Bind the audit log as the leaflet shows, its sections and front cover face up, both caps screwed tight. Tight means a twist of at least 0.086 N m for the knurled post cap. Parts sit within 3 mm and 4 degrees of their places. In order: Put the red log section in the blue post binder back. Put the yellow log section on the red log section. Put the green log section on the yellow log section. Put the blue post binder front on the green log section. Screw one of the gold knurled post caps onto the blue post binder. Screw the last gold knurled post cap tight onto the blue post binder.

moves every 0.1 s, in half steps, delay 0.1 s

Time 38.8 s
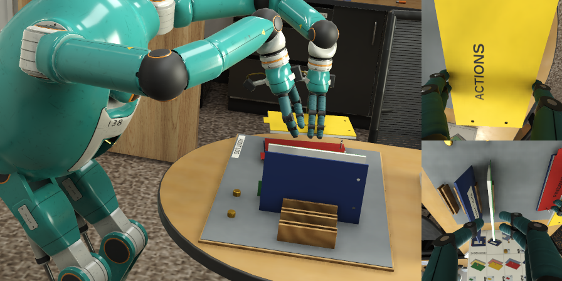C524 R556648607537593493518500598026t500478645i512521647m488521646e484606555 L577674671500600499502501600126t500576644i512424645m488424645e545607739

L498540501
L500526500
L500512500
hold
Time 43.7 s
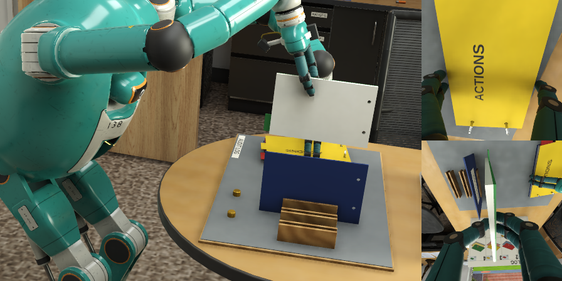C524 R561622608537593496517498599001t500491645i512509646m488510646e487593562 L577690671500600499503501600126t500588638i512413638m488413639e546614738

R505494528512496498500 L500488500t500502498
R503504530514496498500t500530480m500475486 L500474500
R504508532516496497500 L499458498
R505508534516496497500 L501444497496500499500
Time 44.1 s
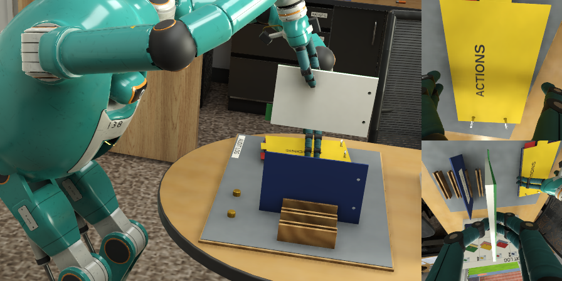C524 R562622614538592506514487598001t500491645i512509646m488510646e488595563 L577685671500600499503501600126t500590635i512411637m488411637e546612738

R506508534516496497500 L501432496484500501500
R505508534514496498500 L499424490471498503500
R505506534516496497500 L498418486459498503500
R504508532516496497500 L498414482448500502500
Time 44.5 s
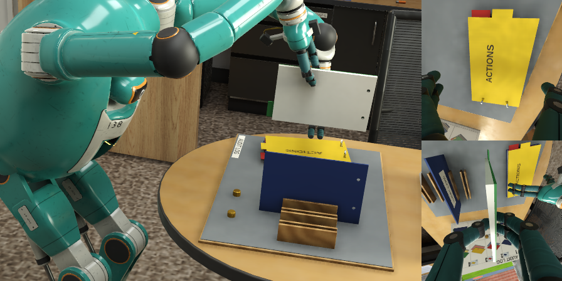C524 R564623622539590518511476597001t500491645i512509646m488510646e489599563 L577669668499598479502521598126t500590635i512411637m488411637e542607746

R503510530514496498500 L498414480444500501500e461480563
R504508532514496498500 L498414480442500502500e461482556
R506508532516496499500 L498414480442500502500e463486549
R506508532516496499500 L498418480442500504500
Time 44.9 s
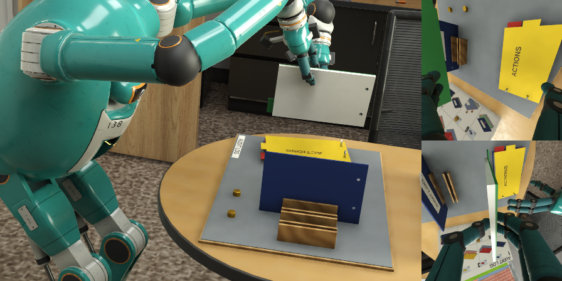C524 R565626629539587529508466594001t500491645i512509646m488510646e490603564 L576650663498581441502559581126t500590635i512411637m488411637e534603759

R506508532516496497500 L500420479444500503500
R504510532516496497500 L500430481448500502500
R504508532514496498500e503514503 L500446485461500502500
R503506530514496498500 L499464492475500502500
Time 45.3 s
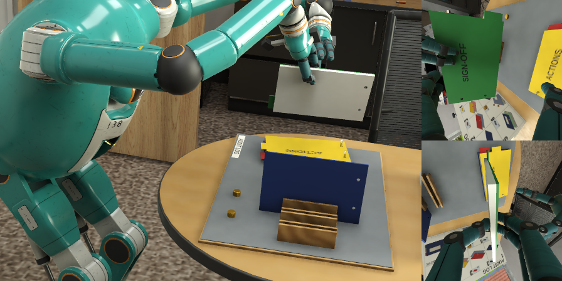C524 R566628636539583539505455589001t500491645i512509646m488510646e491607565 L576634659497555416502584555126t500590635i512411637m488411637e529603764

R503504522510496499500 L501482496487500500500
R502506512506498500500
R502500506504500499500
hold
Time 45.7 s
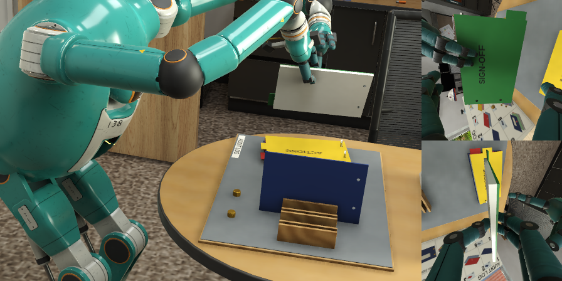C524 R566628640539581545503450587001t500491645i512510646m488510646e492609565 L576632658497550413502587550126t500590635i512411637m488411637e528603765

R500498500
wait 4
Rt500529481m500474485 L497502499
hold
hold
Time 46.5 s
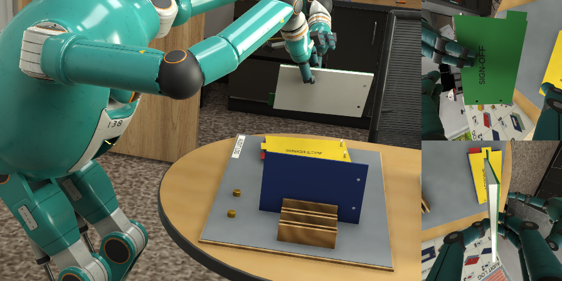C524 R566628640539580545503450587001t500491645i512509646m488510646e492609565 L575632658497550413502587550126t500590635i512411637m488411637e528603765

hold
L501504496498500501500
L502508487494502502500
L504516473490504503500
L506522465489504504500
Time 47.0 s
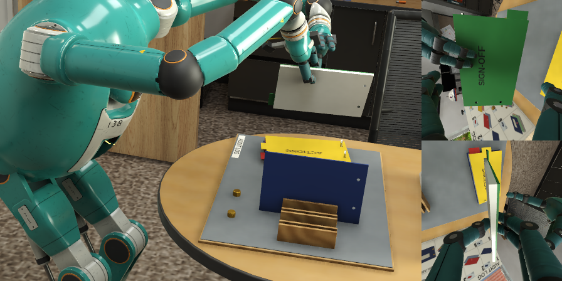C524 R566628640539580545503450587001t500491645i512509646m488510646e492609565 L576633656496548412501588548126t500590635i512411637m488411637e530606763

L504522459490502503500
L502522460492502502500
L500518466
L500514473
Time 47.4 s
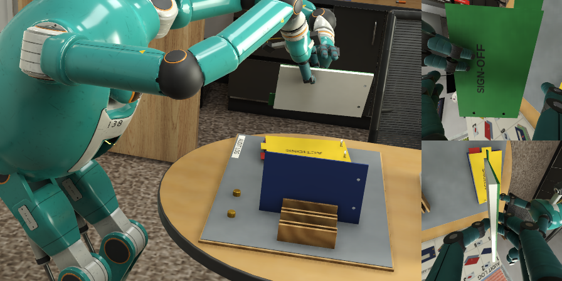C524 R566628640539581545503450587001t500491645i512509646m488510646e492609565 L576638647493542409500591542126t500590635i512411637m488411637e535611759

L498506482
L499504490t500496503i500504503m500505503
L499502496t500489508i500512508m500513508
Lt500489508i500512508
